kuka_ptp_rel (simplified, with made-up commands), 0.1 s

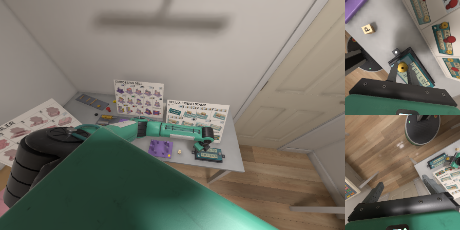R joints 47 77 -24 127 -83 114 -134, 406 -412 494, 0 0 -100, 0 100 0, 110. L joints 39 18 -75 91 42 -88 -48, 472 18 64, -1 0 -100, 90 -43 -1, 25. Torso joints 842. Base. Head 29 52. Camera 120 34 827, 54 30 -78, 48 -88 0

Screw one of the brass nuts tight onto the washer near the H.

L: PTP_REL {A1 -0.60, A2 -0.06, A3 0.79, A4 0.10, A5 -0.50, A6 -0.44, A7 3.07}
L: GRIP(0.0)
